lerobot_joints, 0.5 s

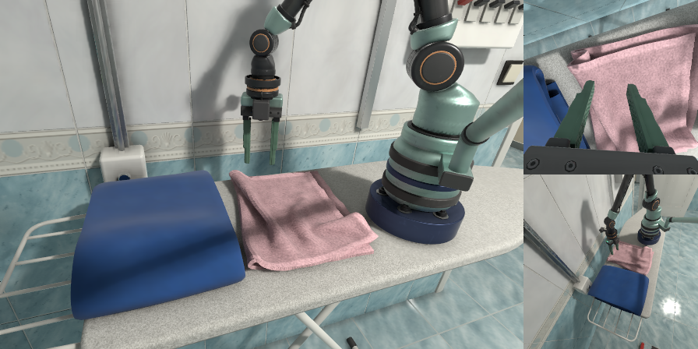R joints -10 15 128 37 -103, 322 56 959, -1 0 -100, -92 -38 1, 43. Camera 69 610 1244, 36 -81 -47, -90 -43 5
{"j1.pos": -9.8, "j2.pos": 15.1, "j3.pos": 128.4, "j4.pos": 37.2, "j5.pos": -102.6, "grip.pos": 54}

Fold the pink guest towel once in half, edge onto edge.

{"j1.pos": -13.6, "j2.pos": 19.8, "j3.pos": 122.5, "j4.pos": 38.0, "j5.pos": -120.9, "grip.pos": 54}
